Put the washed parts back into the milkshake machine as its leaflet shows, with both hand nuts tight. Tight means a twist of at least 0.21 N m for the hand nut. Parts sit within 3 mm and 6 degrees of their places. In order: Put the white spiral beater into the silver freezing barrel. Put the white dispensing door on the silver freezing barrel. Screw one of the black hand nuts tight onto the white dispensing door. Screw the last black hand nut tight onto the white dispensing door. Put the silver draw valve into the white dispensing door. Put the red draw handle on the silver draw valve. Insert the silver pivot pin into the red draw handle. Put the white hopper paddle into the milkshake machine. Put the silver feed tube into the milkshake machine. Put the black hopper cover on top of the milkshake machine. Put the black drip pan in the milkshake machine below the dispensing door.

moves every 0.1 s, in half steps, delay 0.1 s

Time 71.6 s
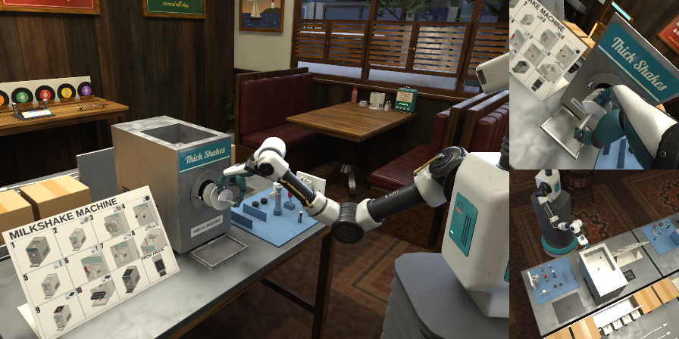C521 R486631525484599503413484548048t529508624i522571625m505572623r490543556l478542551e577635495

R499494502
hold
R499496502
R499496504
R499496504502498501500
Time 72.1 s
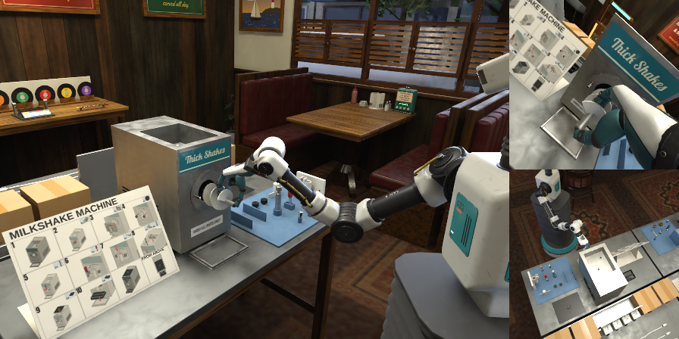C521 R486631525484599502413484548048t530508624i522570625m505571623r490543556l478542551e577635495

R499494504503496503500
R497496503503496503500
R499496504505496504500
R498496506505494504500t492537494m500491497
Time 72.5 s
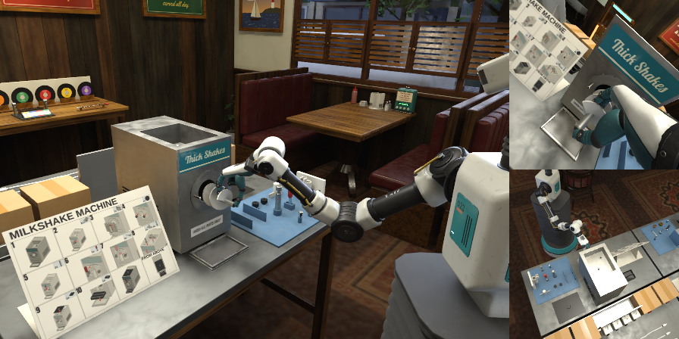C521 R485631525483599502412484546047t532508624i522570625m505570623r490543556l478542551e577635495

R498494506
R496494505503496503500t490537494
R498494506
R497494507502496501500t488537494
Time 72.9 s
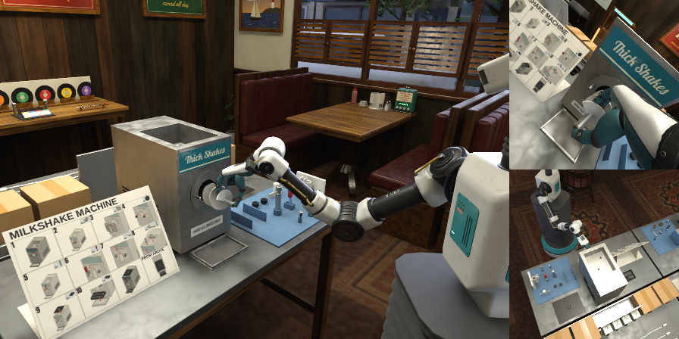C521 R485631525482598502411483543047t534507624i522570625m505569623r490543556l478542551e577635496

R497492507
R495494506500498500500t486537494m500493497
R495496506
R497496507500500500500
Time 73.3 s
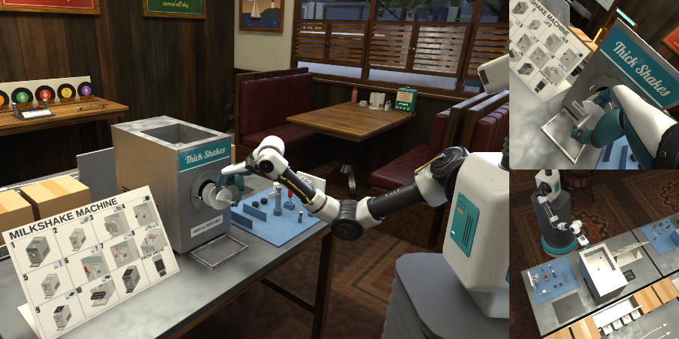C521 R484631525483599501411484542046t534507624i522569625m505568623r490543556l478542551e576633496

R498496506500502500500t485538493
R498494506498502499500
Rt484538493
R498496506500500500500
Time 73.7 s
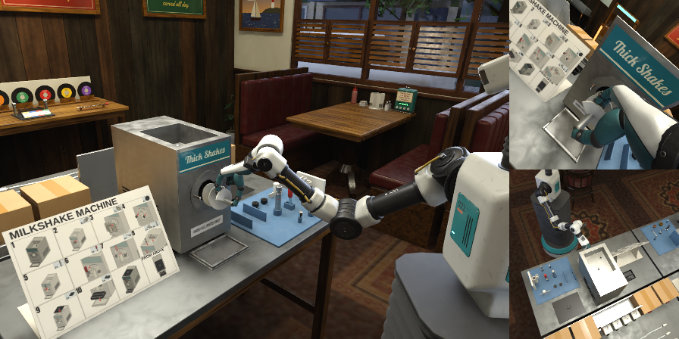C521 R484630525485599498411487544047t533507624i522569625m505568623r490543556l478542551e575632496

R499496504
R499496504
Rt484538493i500487496
R500498503
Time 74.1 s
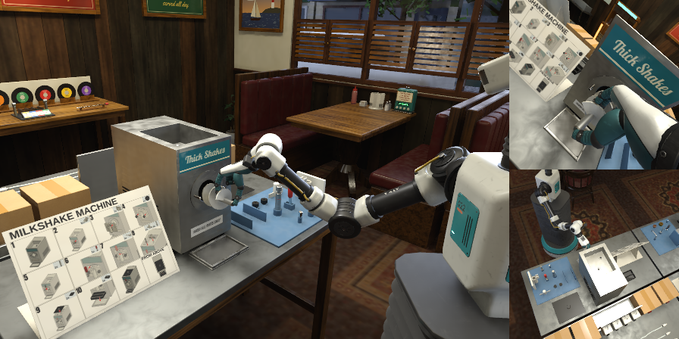C521 R484630525485599498411488544047t532507624i522569625m505569623r490543556l478542551e575632496

hold
R499496504
hold
R500496503
R500496503
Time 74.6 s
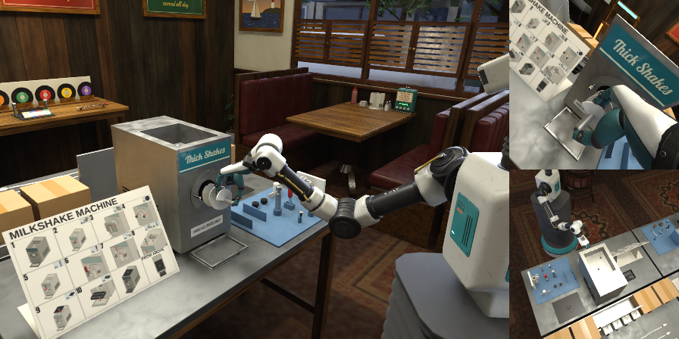C521 R484630525485599498411488544047t531506624i522569625m505569623r490543556l478542551e575632496

hold
hold
hold
Rt485539493
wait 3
R499494502
hold
hold
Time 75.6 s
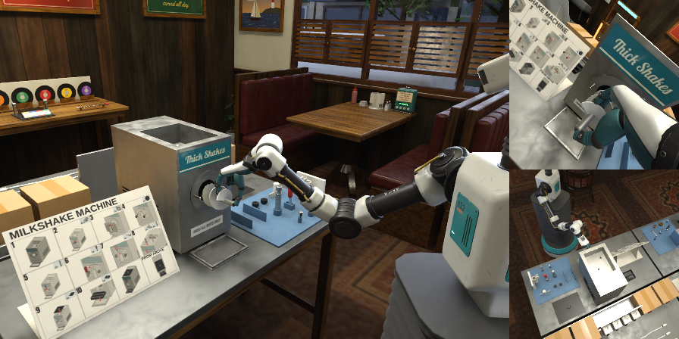C521 R485631525486599498411488545048t530507624i522569625m505569623r490543556l478542551e575632496

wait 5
R505496497
R512496492503496505500
R512496492505494507500
R509492495505494507500
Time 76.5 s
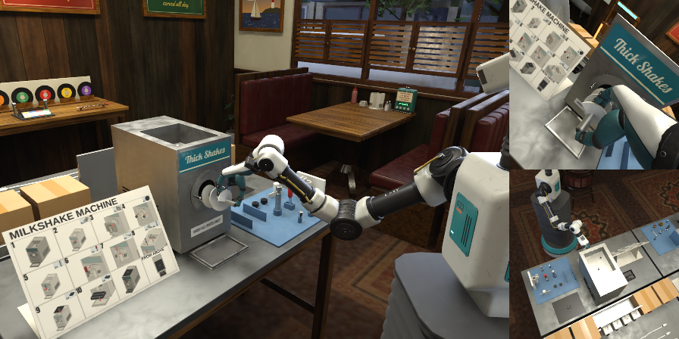C521 R486631524484599499411486544049t521508624i523571625m505574624r490543556l478542551e577634496

R508494496506492505500t496536493m500486495
R507494495506492505500t501536493
R507496495506492505500t503536493
R507494495505492507500
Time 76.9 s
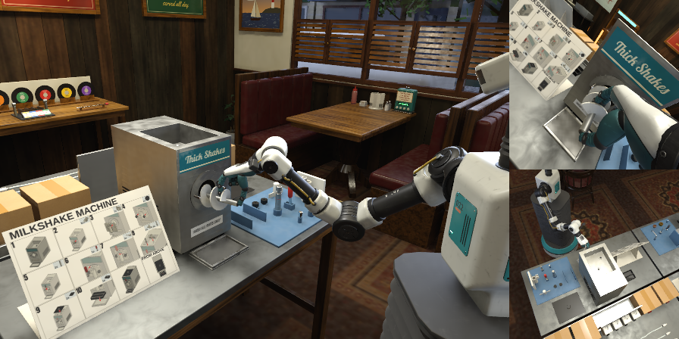C521 R487631524482598501410483539049t520508624i523571625m506574624r490543556l478542551e580636498

R507494495505492507500t502536493
R507494498505494507500
R505494497503494505500t502536493i499484496
R505494497503494505500
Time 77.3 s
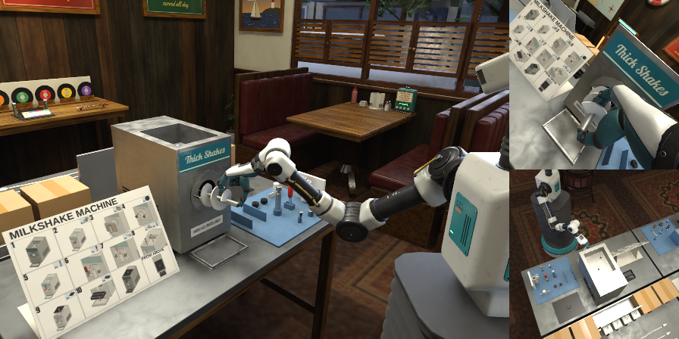C521 R487631524478598503409478535049t523508624i523571625m506573624r490543556l478542551e583637499

R505494497505494504500
R507496498505494504500
Rt500535493i499483495
R504494498
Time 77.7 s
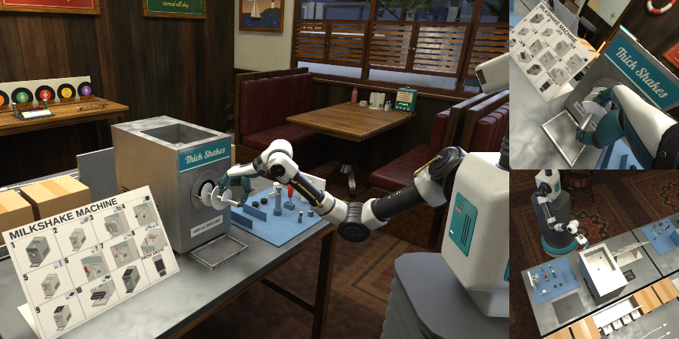C521 R488631524476597504408476531049t526509624i523571625m506573624r490543556l478542551e585638501

R503494497502500501500
hold
Rt499535493i498483495
R501494498
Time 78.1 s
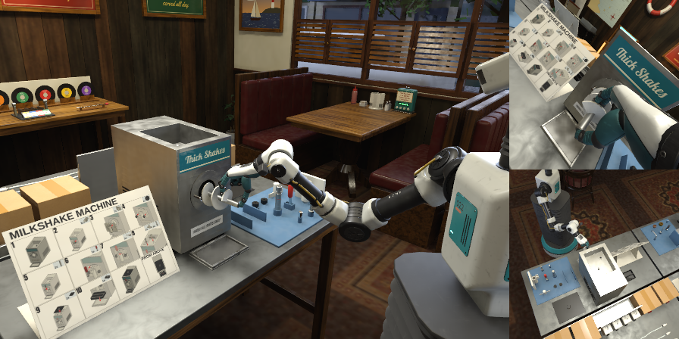C521 R488631524476597504408476531048t528509624i523571625m506572623r490543556l478542551e585638501

hold
hold
hold
R503494497504502498500
R504494495508502496500
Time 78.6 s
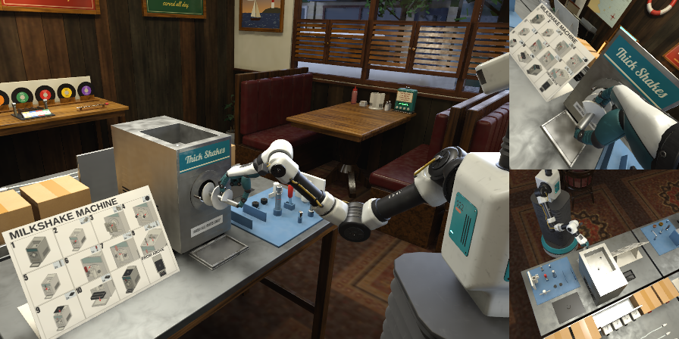C521 R488631524476597504408476531048t529509624i522571625m505572623r490543556l478542551e584638500

R502494494511502493500
R502494494511504493500
R501494493512504492500
R501494493512504492500
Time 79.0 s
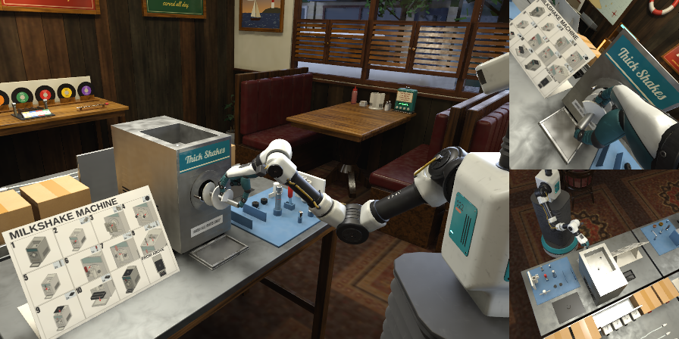C521 R488631524481598511408478531048t529509624i522571625m505572623r490543556l478542551e581638496

R501494493512502492500
R502494494511504493500
R501494496511504493500
R499494494511504493500
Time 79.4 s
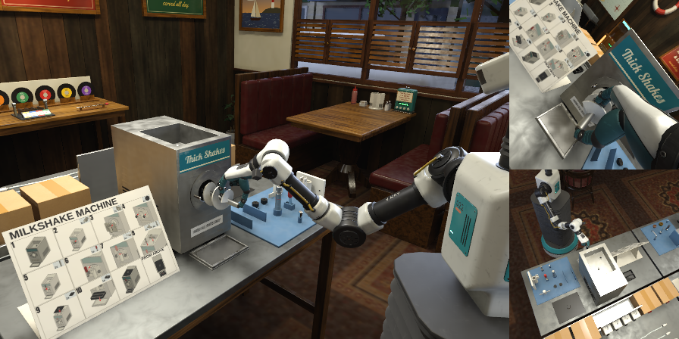C521 R488631523487597518407482532048t529509624i522571625m505572623r490543556l478542551e577637491

R499494494510502490500
R499492494510502490500
R501492496510502490500
R501494496512504492500
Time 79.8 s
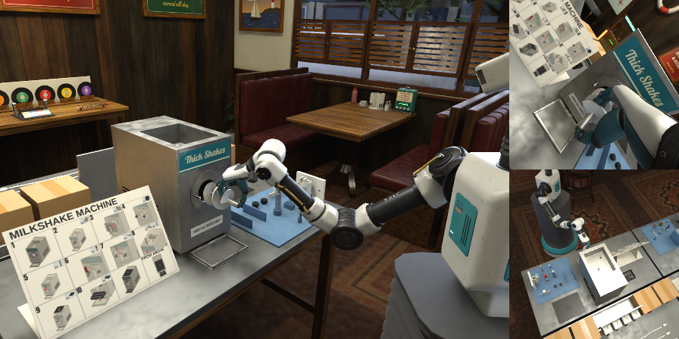C521 R488630523494597525407486533048t529509624i522571625m505572623r490543556l478542551e573636486

R501496496511504493500
R499494494511504493500
R501494496509502492500
R500494497509502492500
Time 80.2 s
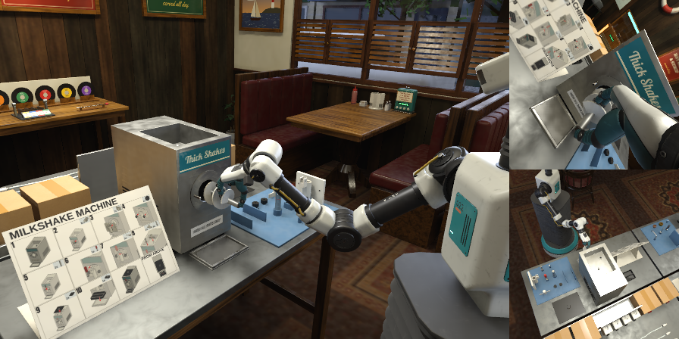C521 R488631523500595531407489534048t529509624i522571625m505572623r490543556l478542551e571635482

hold
hold
hold
hold
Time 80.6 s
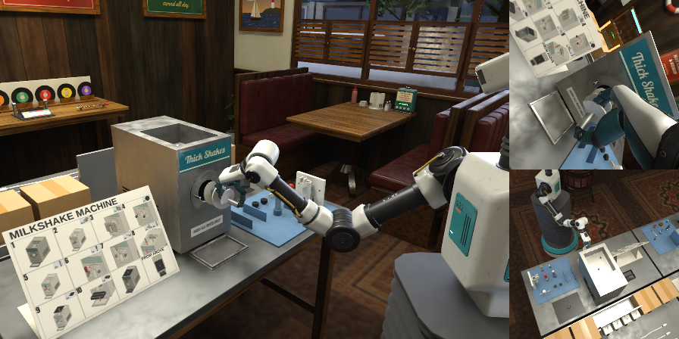C521 R488630523503594534406491534048t529509624i522571625m505572623r490543556l478542551e570634481

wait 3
R500496497503498500500
R497496497503494497500
R494496501
R495494503
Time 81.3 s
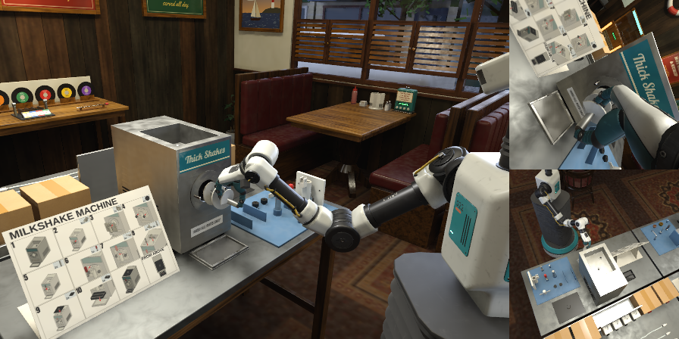C521 R487631523504594535405492532048t529509624i522571625m505572623r490543556l478542551e569633481

R495496503
R493494502502500501500
R495496503
R496496505
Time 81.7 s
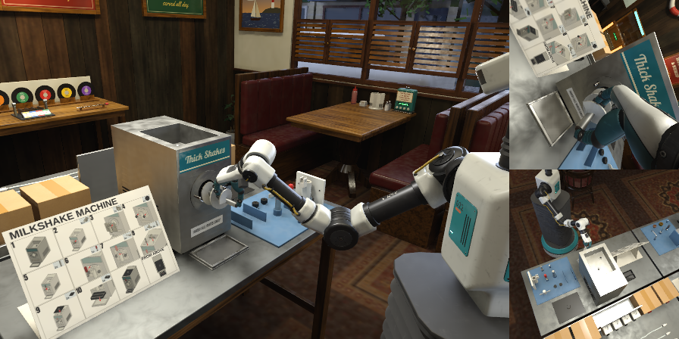C521 R486631524504594535405492532048t529509624i522571625m505572623r490543556l478542551e568632482

R498496506
R498494506
R498494506
R497496507
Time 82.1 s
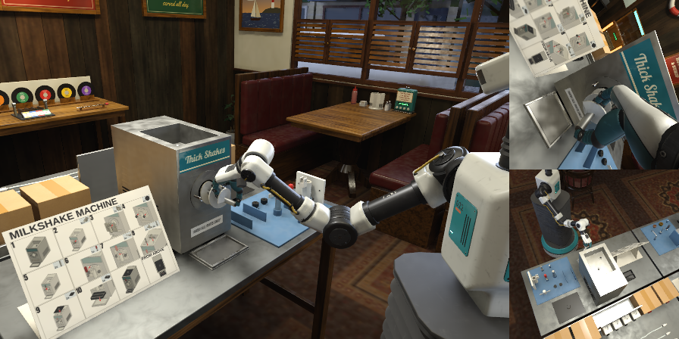C521 R485631526504594535405492532048t529509624i522571625m505572623r490543556l478542551e568632483

R495494506
R495494506
R496492505
R495492506
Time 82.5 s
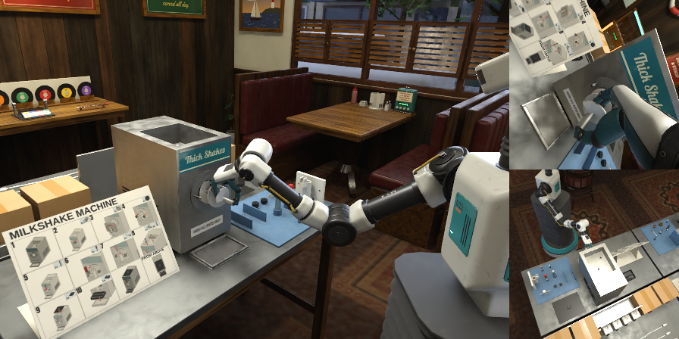C521 R483631527504594535405492532048t529509624i522571625m505572623r490543556l478542551e567630484

R494492508
R494494508
R492496507
R492496507
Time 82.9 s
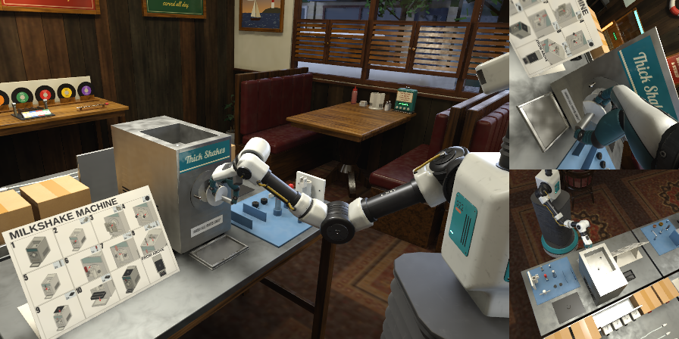C521 R482631529504594535405492532047t529509624i522571625m505572623r490543556l478542551e566629484

R492496507
R494496508
R494496508
R495494506
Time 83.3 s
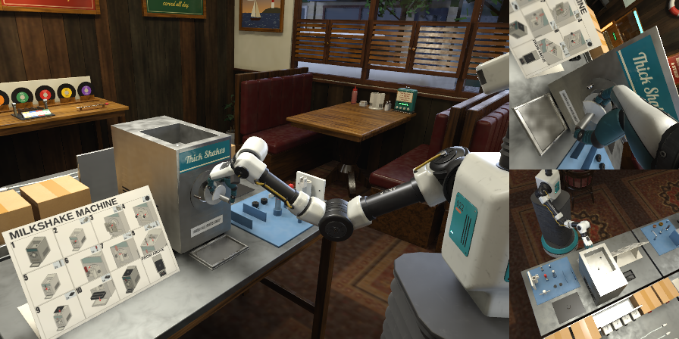C521 R480631531504594535405492531047t530509624i522571625m505572623r490543556l478542551e565627485

R495494506
R495494506
R493494505
R492494507
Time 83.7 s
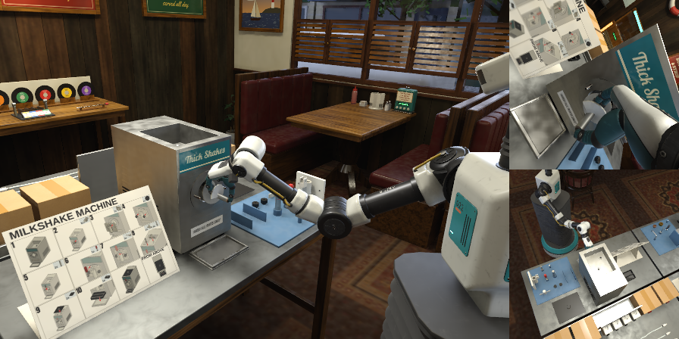C521 R478631533504594535405492531047t530509624i522571625m505572623r490543556l478542551e564626486

R492494507
R493494505
R493494505
R493492505
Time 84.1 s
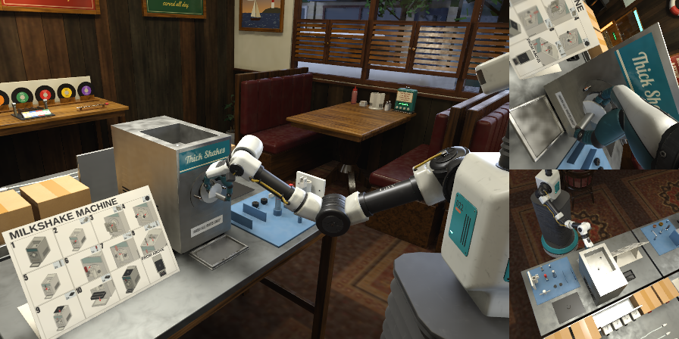C521 R476631534504594535405492532047t530509624i522571625m505572623r490543556l478542551e563624486

hold
hold
hold
hold
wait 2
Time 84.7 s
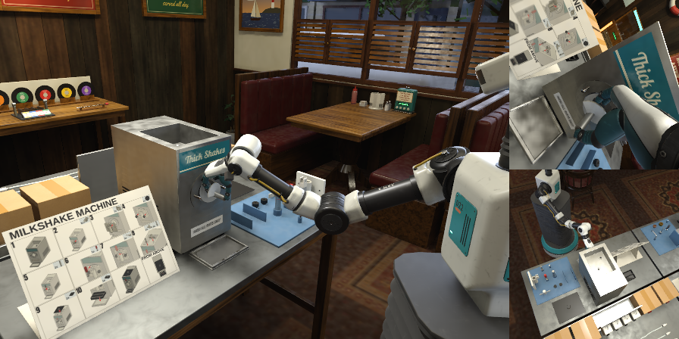C521 R476630535504594535405492532047t530509624i522571625m505572623r490543556l478542551e563623486

hold
hold
R504494495
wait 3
R501496498t498526496i500488497m500491497
Rt499509500i500496499m500497499
Rt500499500i500501500m500501500
Rt500497500i500503500m500503500
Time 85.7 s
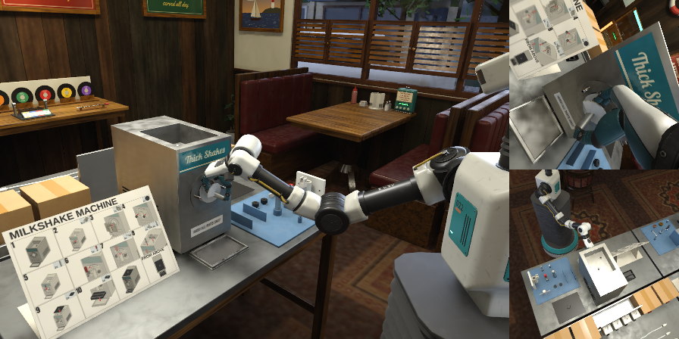C521 R476631535504594535405492532049t530508624i523572625m505572623r490543556l478542551e563623486

R504496498500500500500m500503500
hold
R503494497t498500500i500502500m500502500
R498478490t492505500i500505500m500503501r500500503l500499501
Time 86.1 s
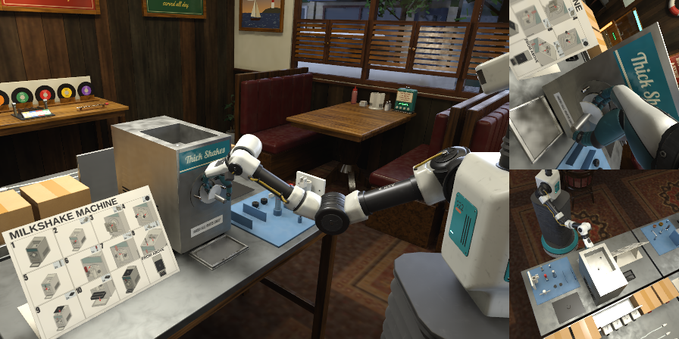C521 R476630535504594535405492532054t530505624i523574625m505575623r490543556l478542551e563623486

R494462482t489506500i501505500m501504501r500499504l501498505
R490452477502502501500t490506500m501503501r500498507l500498504
R492456475505506504500t493503501r500499504l501499506
R495470478509514508500m500501501r500500503
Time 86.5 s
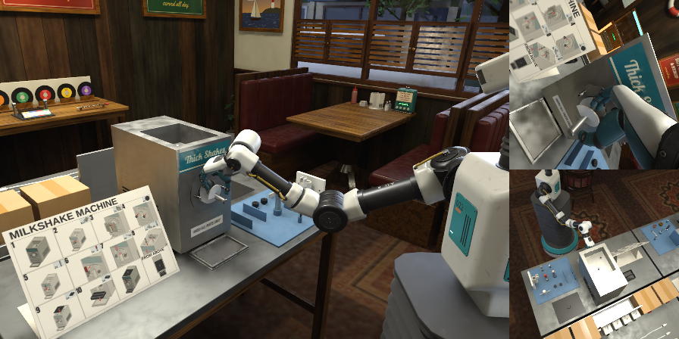C521 R474624532504594535406491532053t519511624i523579625m506579625r490541562l478540555e560619483

R500488482513522513500t497501500i500501501r500500502l501500504
R504502485516528515500l500500502
R507506488517530517500r500499502
R510506488522530518500
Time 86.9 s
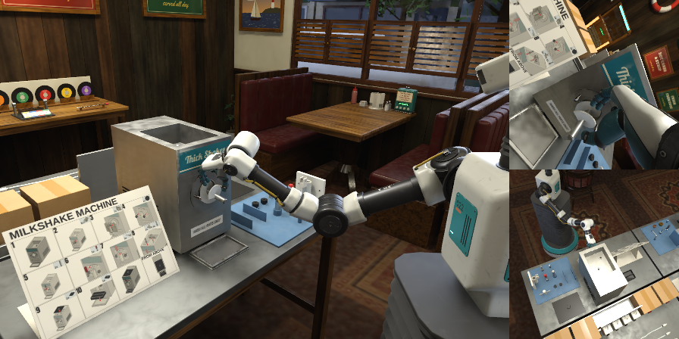C521 R474622529502590543413480545052t515513624i524581626m506580625r490541564l479539559e560623477

R512506489522528520500
R516506490524526522500
R518504494524524522500
R518504494526520521500
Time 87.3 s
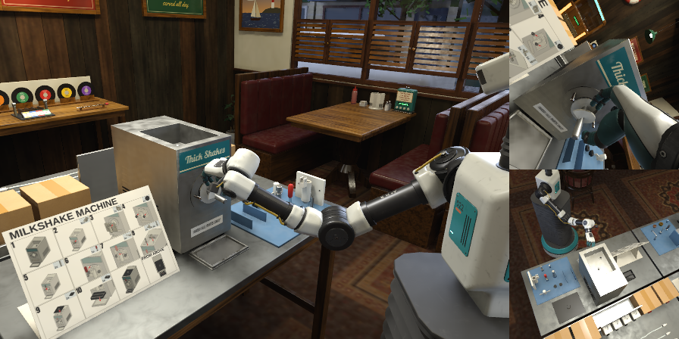C521 R476624528498583555427462556052t515513624i524581626m506580625r490541565l479539560e564630472

R518504494528518523500
R519506492530516524500
R519506490530512524500
R519508490530508524500
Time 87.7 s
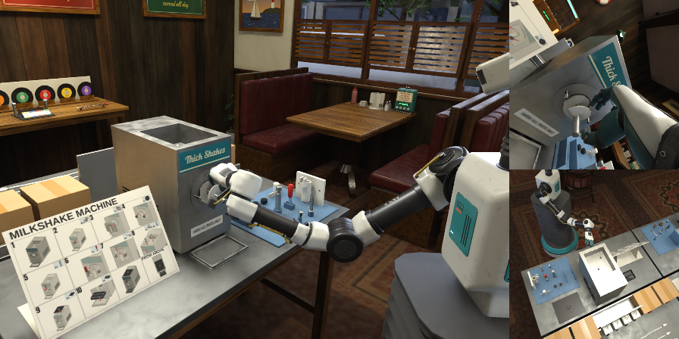C521 R479625528494571570441441555052t515513624i524581626m506580625r490541565l479539560e570637469

R519506490531504525500
R519508490532500524500
R519510490534496522500
R516514490532490521500
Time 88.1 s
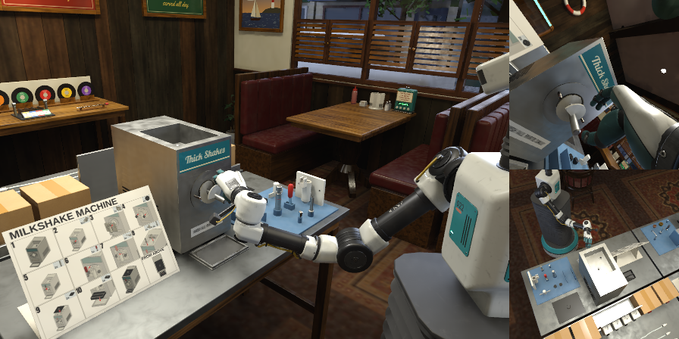C521 R482626526485554583453422542052t515513624i524580626m506580625r490541565l479539560e578644469

R516518490533484519500
R516520490531480515500
R516522490531476512500
R516522490528472510500
